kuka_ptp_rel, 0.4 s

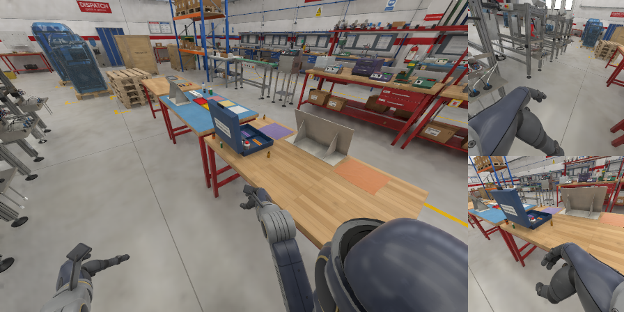R joints 34 -14 -29 135 -15 -68 63, 424 -238 200, 58 33 -74, 50 -86 0, 34, tips 15 23 124, 24 72 125, 6 72 125, -10 40 66, -21 39 59. L joints 19 -12 -19 134 -18 -71 70, 427 226 203, 58 -34 -74, -50 -86 0, 96, tips 15 12 123, 23 -106 124, 6 -106 125, -10 -40 66, -22 -40 60. Torso joints 636. Base. Head -25 38. Camera 107 -37 710, 71 -33 -61, -42 -91 0

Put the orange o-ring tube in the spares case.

R: PTP_REL {A1 -0.03, A2 -0.02, A3 -0.06, A4 0.02, A5 -0.10, A6 -0.01, A7 0.06}
R: GRIP(34.4)
L: PTP_REL {A1 0.04, A2 -0.02, A3 0.06, A4 0.01, A5 0.10, A6 0.04, A7 -0.07}
SET_base({forward 82.9, left 38.7, turn_left -7.30})
